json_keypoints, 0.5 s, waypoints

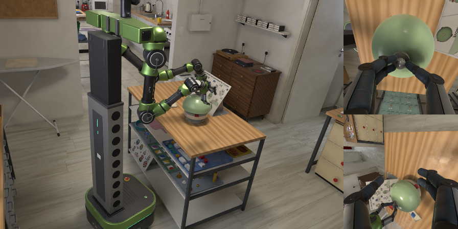R 499 -361 328, 62 -12 -78, -78 0 -62, 72, tips 0 -45 146, 12 44 147, -12 44 147. L 658 -114 244, -7 2 -100, 96 -28 -7, 18, tips 0 18 145, 12 -16 146, -12 -17 147. Base. Camera -928 -1407 1093, 63 62 -47, 73 -68 9
{"right": {"points": [425.0, -346.1, 421.4, 534.9, -360.6, 356.4, 462.7, -360.9, 299.4], "thumb": [0.0, -45.3, 145.5], "index": [11.5, 43.9, 146.8], "middle": [-11.5, 43.8, 146.8]}, "left": {"points": [665.6, -116.0, 363.8, 675.9, -119.1, 242.8, 639.8, -108.6, 245.3], "thumb": [0.0, 18.0, 145.2], "index": [11.5, -16.3, 146.2], "middle": [-11.5, -17.1, 147.0]}, "base": [0.0, 0.0, 0.000]}

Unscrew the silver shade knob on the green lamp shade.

{"right": {"points": [425.2, -346.2, 421.2, 535.2, -360.7, 356.3, 462.9, -361.0, 299.2], "thumb": [0.0, -45.6, 145.5], "index": [11.5, 43.9, 147.0], "middle": [-11.5, 43.9, 147.0]}, "left": {"points": [663.7, -106.9, 363.5, 664.9, -106.4, 243.1, 649.8, -119.4, 244.6], "thumb": [0.0, -7.4, 132.8], "index": [11.5, 2.5, 138.6], "middle": [-11.5, 3.9, 137.6]}}
